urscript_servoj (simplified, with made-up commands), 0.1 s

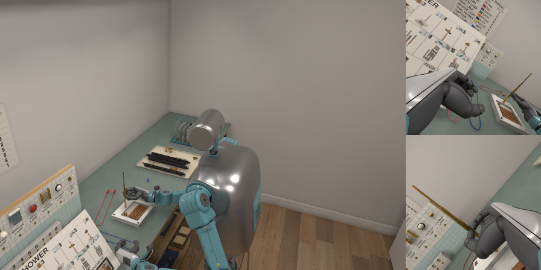R joints 20 6 -45 96 -63 -30 165, 551 42 100, 59 81 2, 81 -58 -5, 0, tips 20 37 106, 20 55 108, 6 45 62. L joints -29 15 38 127 101 -53 12, 347 303 111, 36 -89 -26, -93 -38 0, 31, tips 15 -23 125, 21 -70 125, 4 -70 125. Torso joints 250. Base. Camera -212 1084 1125, 28 -84 -46, -94 -34 6
right: servoj([0.3431, 0.1003, -0.7831, 1.6689, -1.1035, -0.5191, 2.8800])
right: rq_move(255)
right: set_thumb([0.020, 0.037, 0.106])
right: set_index([0.020, 0.055, 0.108])
right: set_middle([0.006, 0.045, 0.062])
left: servoj([-0.4985, 0.2543, 0.6623, 2.2079, 1.7593, -0.9279, 0.2017])
left: rq_move(172)
left: set_thumb([0.015, -0.023, 0.125])
left: set_index([0.021, -0.070, 0.125])
left: set_middle([0.004, -0.070, 0.125])
set_torso([0.250])
set_base([0.000, 0.000, 0.0000])

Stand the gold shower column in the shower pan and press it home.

right: servoj([0.3395, 0.1029, -0.7840, 1.6757, -1.0949, -0.5238, 2.8723])
right: set_thumb([0.019, 0.046, 0.102])
right: set_index([0.021, 0.045, 0.102])
left: servoj([-0.4983, 0.2551, 0.6625, 2.2085, 1.7591, -0.9276, 0.2031])
left: set_thumb([0.016, -0.023, 0.125])
left: set_middle([0.004, -0.069, 0.125])
